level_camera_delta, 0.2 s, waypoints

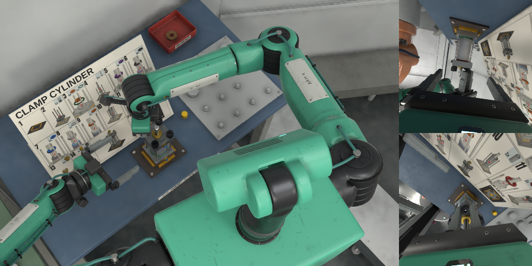R -108 1286 610, 0 100 0, -3 0 100, 20. L -167 1299 537, 72 21 66, -67 0 74, 110. Base. Camera 1436, 4 91 42, 100 -4 0

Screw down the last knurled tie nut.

R501500500500557500496 L500500500 B500500500
